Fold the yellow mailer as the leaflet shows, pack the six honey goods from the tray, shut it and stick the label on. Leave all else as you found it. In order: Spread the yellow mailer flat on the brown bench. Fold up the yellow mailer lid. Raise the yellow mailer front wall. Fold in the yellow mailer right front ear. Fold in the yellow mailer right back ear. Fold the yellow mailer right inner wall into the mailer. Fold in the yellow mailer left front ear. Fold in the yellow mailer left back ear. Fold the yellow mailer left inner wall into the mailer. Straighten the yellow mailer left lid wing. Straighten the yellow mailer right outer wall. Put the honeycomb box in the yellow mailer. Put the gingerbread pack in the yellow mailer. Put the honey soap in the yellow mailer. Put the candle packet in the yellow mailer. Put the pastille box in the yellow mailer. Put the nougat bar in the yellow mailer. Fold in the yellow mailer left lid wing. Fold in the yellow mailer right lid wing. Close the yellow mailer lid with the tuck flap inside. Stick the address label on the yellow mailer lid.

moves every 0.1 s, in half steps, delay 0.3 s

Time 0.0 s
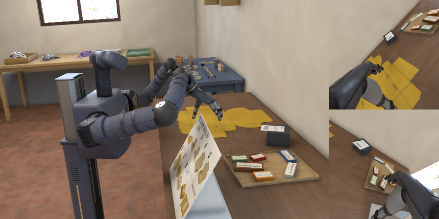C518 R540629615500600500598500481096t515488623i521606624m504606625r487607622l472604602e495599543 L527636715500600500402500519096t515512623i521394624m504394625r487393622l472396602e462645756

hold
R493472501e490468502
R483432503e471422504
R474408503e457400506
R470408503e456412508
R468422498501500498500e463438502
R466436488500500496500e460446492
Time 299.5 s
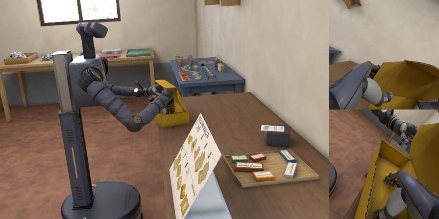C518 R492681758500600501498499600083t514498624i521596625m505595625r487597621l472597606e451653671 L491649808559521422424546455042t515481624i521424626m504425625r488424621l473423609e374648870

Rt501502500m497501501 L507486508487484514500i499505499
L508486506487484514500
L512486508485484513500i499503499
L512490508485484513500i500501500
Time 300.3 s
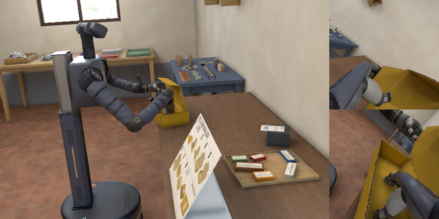C518 R492681758501600501498499600083t514498624i521596625m504596625r487597621l472597606e451653671 L494643811572518433430522431040t515481624i521429625m504425625r488424621l473423609e384635879

Rm498501501 L513498506488484512500
L513500506492480507500i500497501
Rt502501500 L514502507496476503500
L515502505499476502500i500499500
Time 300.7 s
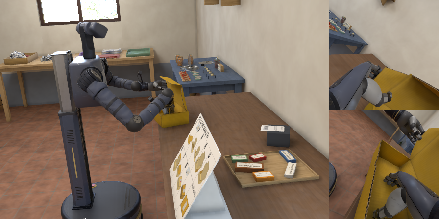C518 R492681758501600502498498600082t515498625i521596625m504596626r487597621l472597606e451653671 L496642813578518440438509422041t515481624i521426625m504425625r488424621l473423609e388638878

L516500503500474500500
L516502503500474500500e518562449
Rt503501500m498502501 L516502503500474500500e518560444
L514502503500474500500e523550449
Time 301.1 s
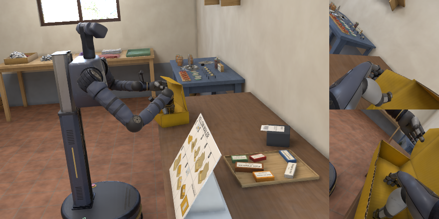C518 R492681758501600502498498600083t515498624i521596625m504596626r487597621l472597606e451653671 L499642815587518455453507412042t515481624i521425625m504425625r488424621l473423609e392648871

L512502499500476500500e526544450
L510502498500476500500e527540449
L510504498500474500500
Rm499502500 L510502498500474500500
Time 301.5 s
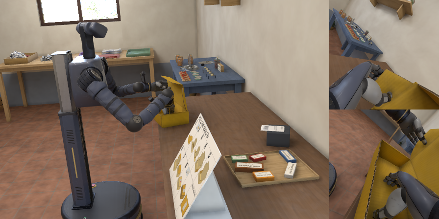C518 R492681758501600502498498600083t515498624i521596625m504596626r487597621l472597606e451653671 L501642816594518472471507405042t515481624i521425625m504425625r488424621l473423609e397659860

L510502498500476500500
L507502499500484500500
hold
hold
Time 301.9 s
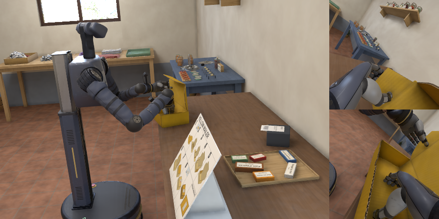C518 R492681758501600501498499600083t515498624i521596625m504596625r487597621l472597606e451653671 L503642816598518492490507401042t515481624i521425625m504425625r488424621l473423609e403666849

L504502497500492500500
Rt503500501m498501501 L503502493500484500500t499500500r499501501
L504502491500480500500
Rm498502502 L502502492502480501500
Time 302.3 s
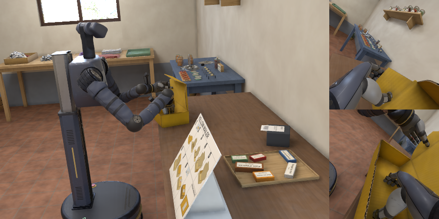C518 R492681758501600501498499600083t515498624i521596625m504596625r487597621l472597606e451653671 L503642816598518495494507400042t515482624i521425625m504425625r488424621l473423609e404668845

L502502492500480500500
L502502492500480500500r501502499
L500502491499480502500i501502500e516514450
Rt502500500 L499502493499480502500t501500501e507518439
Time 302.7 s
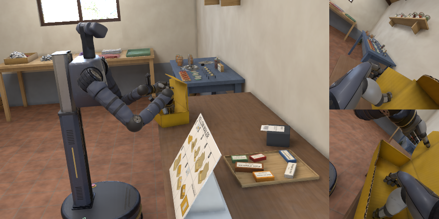C518 R492681758501600501498499600083t515498625i521596625m504596625r487597621l472597606e451653672 L502642815598517510508507401042t514482624i521424625m504425625r487423622l473423609e409671837

L497502492500480500500e503520435
Rt502500499 L498502490500480500500r500503499e506514441
L500500491500480500500t501500500i500502500e510508443
L499500488502480501500e512504448
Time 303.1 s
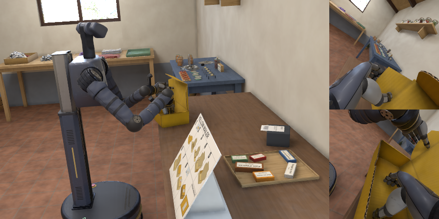C518 R492681758501600501498499600083t515498625i521596625m504595626r487597621l472597606e451653671 L501642814596518524523507403042t515482625i522424625m504425625r488423622l473423609e411675825

Rm498503501 L499502488502480501500i499503500r501503500e516500457
L497502488500480500500t500500499e520496463
L498500486500480500500r501504500
Rm498503500 L498500486500482500500
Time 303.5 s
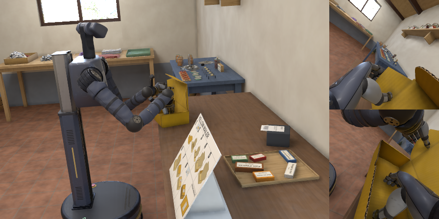C518 R492681758501600502498498600083t515497624i521596625m504596626r487597621l472597606e451653671 L500642813591518538537508407042t515482625i521424625m504425625r487423621l473423609e413676815

Rt502501501 L501500489500488500500i500503500
Lr500503499
Rm499503501
hold
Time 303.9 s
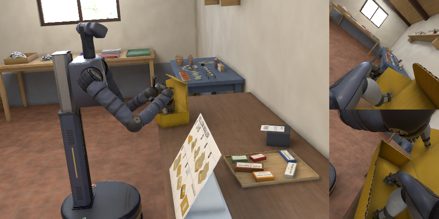C518 R493681758501600502498498600083t515498624i521596625m503596625r487597621l472597606e451653671 L499642811586517548548507413041t515482624i521425625m504425625r488425622l473423609e416675808

Rt501501500 L502502496
L496506489499504502500
L491508482499508502500
L488508479500512500500
L489506477500512500500i500501500r500502499
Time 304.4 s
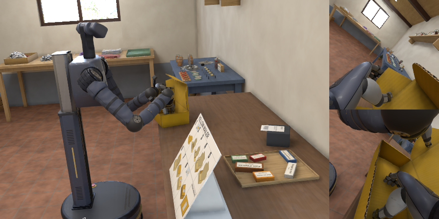C518 R493681758501600501498499600083t515498624i521596625m503596625r487597621l472597606e451653671 L498642810586518548548507412041t515482624i521426626m504425625r488425621l473423609e416675808

Rm500503501 L490506475500512500500
L493504474500512500500r500501500
L494504475499516502500
L497502474499518502500i501500500
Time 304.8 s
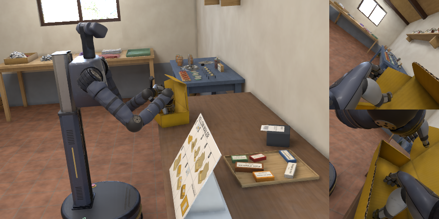C518 R493681758501600501498499600083t515498624i521596625m503596625r487597621l472597606e451653671 L496643805590517541540507409041t515482624i521426626m504425625r488425621l473423609e412676808

Rm500503501 L500502473500520500500
L501502474500520500500e492502516
L504502478500520500500i500501499r499502500
L506500478500522500500r499501500
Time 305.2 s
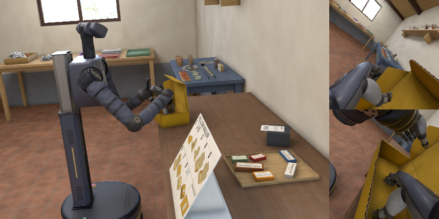C518 R493681758501600501498499600083t515498624i521596625m504596625r487597621l472597606e451653671 L494643800593518531530507405042t515482624i521425626m503424625r488424622l473423609e409677809

L510500480500522500500m501501499r500499500
L515500483500522500500
Rt500500501 L519500485500522500500i499504500m501501500
L522500486500522500500
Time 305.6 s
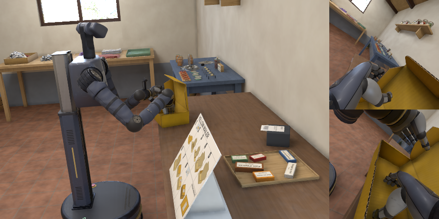C518 R493681758501600501498499600083t516498624i521596625m504596625r487597621l472597606e451653671 L495643795597518516515507401043t515482624i522423625m503424626r487426621l473423609e407678813

L526500488500520500500i499505500
L529500490500518500500m499500500
L530500492502518501500i500505499
Rt500500499 L529500494501518503500
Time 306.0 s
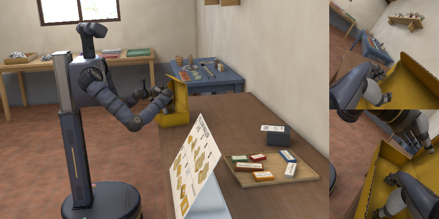C518 R493681758501600501499499600083t515498625i521596625m504596625r487597621l472597606e451653671 L499643791598517500499507400043t515482624i521423625m505425625r488425621l473423609e407677818

L530502497499518502500i501504499
L529502496500518500500i501503500
L519502498e508492524
Rt499500500m500503502 Li500500501
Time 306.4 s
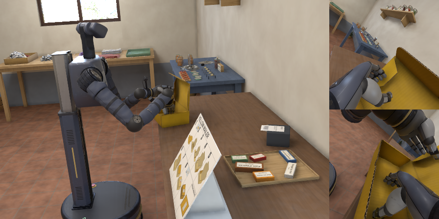C518 R493681758501600501499499600083t515498625i521596625m504596625r487597621l472597606e451653671 L504642789598518487486507401041t515482624i520426625m504425625r488425621l473423609e409676823

Li500499501
Rt499500500 Li500497501
L502504501
Rm500503501 L489502504499490502500i500496500
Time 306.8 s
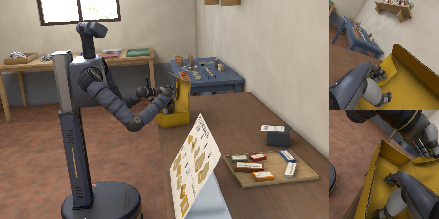C518 R493681758501600501499499600083t515498624i521596625m504596625r487597621l472597606e451653671 L507642788597518481480507402039t515482624i521429625m504425625r488425621l473423609e410674825

Rt499499500 L475500506500482500500
Rm500503500 L468500507500478500500i500496500
L469502509500476500500
L471504510500476500500
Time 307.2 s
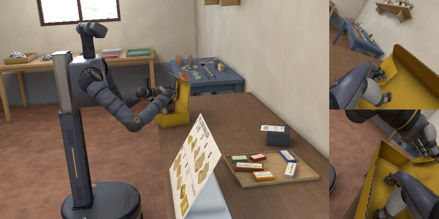C518 R493681758501600502499498600083t515498624i521596625m504596626r487597621l472597606e451653671 L505642789597518486484507401041t515482624i521427625m504425625r488425621l473423609e409675823

L473504514500476500500
L474502516500476500500
L474500516500478500500
L473502514500480500500i500501500
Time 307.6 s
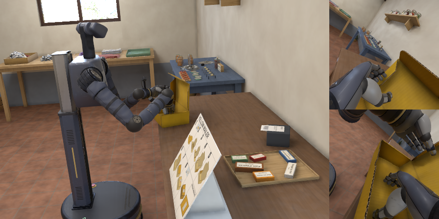C518 R493681758501600501499499600083t515498624i521596625m504596625r487597621l472597606e451653671 L498643791598518503501507400042t515482624i521423625m504425625r488425621l473423609e406677816

L471502510500484500500i500502500
L466500506e487504500
L464498505e482504509
L463498502e477504507
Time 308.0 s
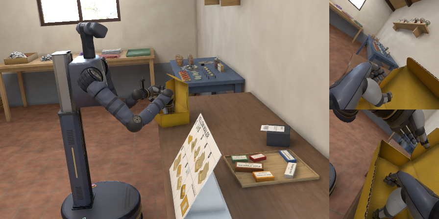C518 R493681758501600501499499600083t515498624i521596625m504596625r487597621l472597606e451653671 L491643795597518518517507402042t515482624i521424625m504425625r488425621l473423609e404678812

L463498498e477502502
L478498496
hold
hold
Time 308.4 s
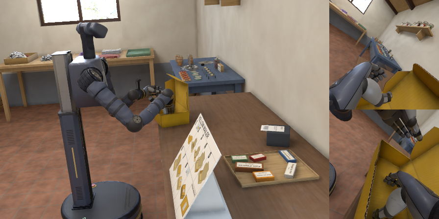C518 R493681758501600501499499600083t515498624i521596625m504596625r487597621l472597606e451653671 L483642796596518520519507402041t515481624i521425625m504425625r488425621l473423609e400679814

hold
hold
R502492496t499504500i500495500m500497501r500495500l500497501
R503466495t500512500i500487500m500488500r500487500l500489503
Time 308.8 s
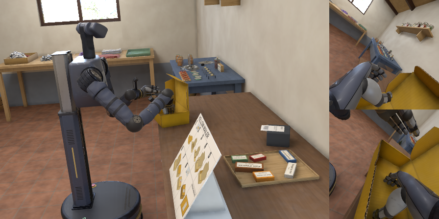C518 R493681758501600501499499600083t515498624i521596625m504596625r487597621l472597606e451653671 L481642795596518520519507402041t515481624i521425625m504425625r488425621l473423609e399679814

R504442497497498501500m500489500l500491503
R501434494498496499500t500511500i500488500m500489500r500488500l500491501
R502430492500490500500t500509500i500495500m500495500r500495500l500494500
R505432485500486500500t500503500i500495500m500495500r500495500
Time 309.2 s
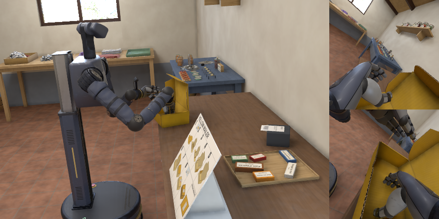C518 R493675757500600500498500600064t515507624i521585625m504587625r487586621l472588609e454651671 L481642795596518520519507402041t515481624i521425625m504425625r488425621l473423609e399679814

R508446479500482500500t500503500m500495500l500497500 L500502500
R509464473499482502500t500505500i500496500m500497500
R515480456499480502500t501523495i500488498m500493498
R521492443500478500500t500505500i500497500m500498500
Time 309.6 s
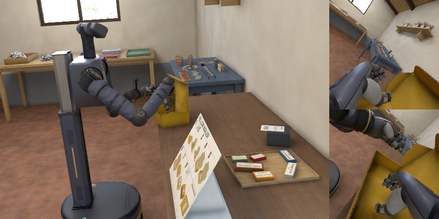C518 R494661754501600500488500599051t515514625i521578625m504581626r487579621l473582609e459644671 L481642795596518520519507402041t515481624i521425625m504425625r488425621l473423609e399679814

R521506443500480500500t500495500i500504500
R517520455500484500500m500502501
R511540472500488500500e489512495
R506558487e484522501
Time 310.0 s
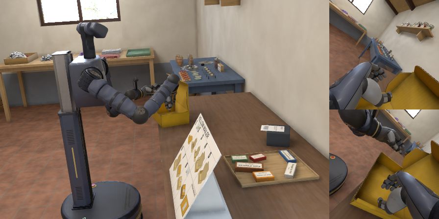C518 R498659743500600500474500596037t515523624i521573625m504577625r487578621l473581609e459641667 L481642795596518520519507402041t515481624i521425625m504425625r488425621l473423609e399679814

R503566495499498502500e484524501
R502562496
R501538498
hold
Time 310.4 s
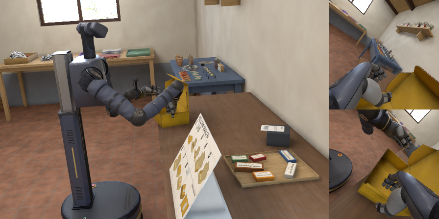C518 R499670739500600500468500595047t515516624i521578625m504578625r487578621l473581609e456644666 L481642795596518520519507402041t515481624i521425625m504425625r488425621l473423609e399679814

hold
hold
hold
Rt500504501i500496501m500495500r500496500l500496500
Rt500505501r500495500l500495500
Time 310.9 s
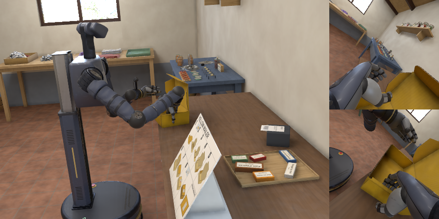C518 R500675739500600500468500595047t515516624i521578625m504578625r487578621l473581609e455646666 L481642795596518520519507402041t515481624i521425625m504425625r488425621l473423609e399679814

Rt500505500i500495500m500495500r500495500l500495500
Rt500505500i500493500m500495500r500495500l500495500
Rt500505500i500494500m500495500r500495500l500495500
Rt500504500i500494500m500495500r500495500l500495500
Rt500505500i500493500m500494500r500495500l500495500
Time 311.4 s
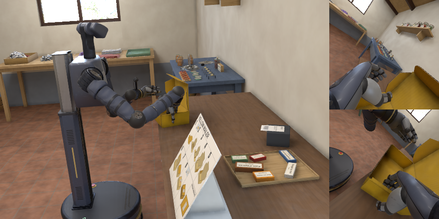C518 R500675739500600500468500595035t515521625i521572626m504572626r487573621l473575609e455646666 L481642795596518520519507402041t515481624i521425625m504425625r488425621l473423609e399679814

Rt500505500i500494500m500495500r500495500l500495500
Rt500505500i500494500m500494500r500495500l500495500
Rt500505500i500493500m500494500r500495500l500495500
Rt500505500i500493500m500494500r500495500l500495500
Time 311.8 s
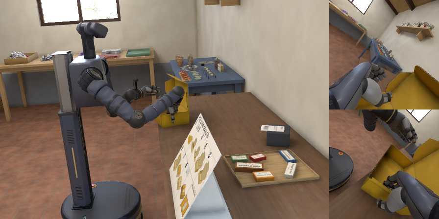C518 R500675739500600500468500595024t515526625i521565626m504565626r487567621l473569609e455646666 L481642795596518520519507402041t515481624i521425625m504425625r488425621l473423609e399679814

Rt500505500i500493500m500494500r500495500l500495500
Rt500501500i500493500m500494500r500495500l500495500
Ri500494499m500494499r500495500l500495500
Rt500503499i500496498m500499499r500493500l500493500
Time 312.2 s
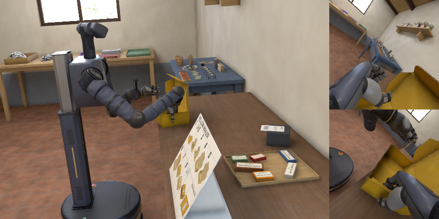C518 R500675739500600500468500595011t515532625i521557626m504558626r487561622l473563609e455646666 L481642795596518520519507402041t515481624i521425625m504425625r488425621l473423609e399679814

Rt502521493i499490496m500497498r500491500l500491500
Rt504536484i499483492m500494496
Rt506543476i498477488m501489494r501494497l500496500
Rt505541477r502491496l501498499
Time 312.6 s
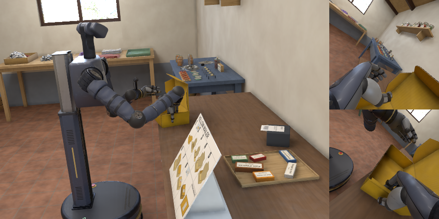C518 R500675739500600500468500595007t515531625i521553626m504554625r487554622l473556609e455646666 L481642795596518520519507402041t515481624i521425625m504425625r488425621l473423609e399679814

Rt505540478i500474487l501498499
Rr501495498
Rt503540478r501495497
R499500502
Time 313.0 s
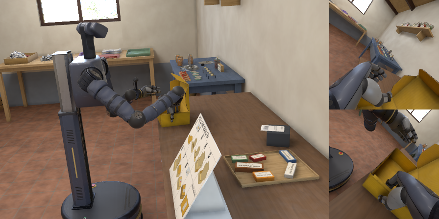C518 R500675739500600500468500595003t518536624i521554626m505553624r488550622l473550609e455646666 L481642795596518520519507402041t515481624i521425625m504425625r488425621l473423609e399679814

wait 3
R505498498
R512498499501498498500t502539478
R518498495
R523500493498498499500
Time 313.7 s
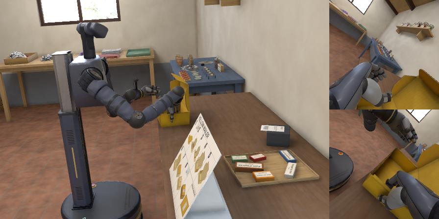C518 R500675739499600500468500595003t518536624i521554626m505553624r488550622l473549608e455646666 L481642795596518520519507402041t515481624i521425625m504425625r488425621l473423609e399679814

R533498492
R541498489500498500500
R546498487500496500500
R552498485
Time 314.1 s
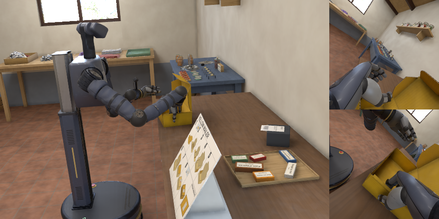C518 R505674737500600499466501594003t517536624i521554626m505553624r488550622l473549608e458644668 L481642795596518520519507402041t515481624i521425625m504425625r488425621l473423609e399679814

R552500485501498498500t501539479
R552500485501496498500
R549498486
R544498488498498499500
